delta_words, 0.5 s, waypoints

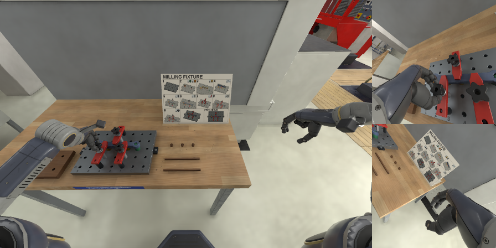R 396 387 321, 0 100 0, -44 0 90, 41, tips 15 19 124, 24 74 125, 7 75 126, -10 40 66, -21 39 60. L -405 502 356, 1 100 1, 50 1 -86, 24, tips 15 -24 124, 25 -65 126, 6 -61 125, -10 -43 56, -22 -42 51. Base. Head 0 46. Camera 1480, 0 72 70, 100 0 0

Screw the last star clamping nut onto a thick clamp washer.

R left 1 open 1t500500500i500500500m500500500r500500500l500500500 L down 5 away 1 cw 37 close 16t502483496i498511497m500504498r500500500l501501500 B500500500
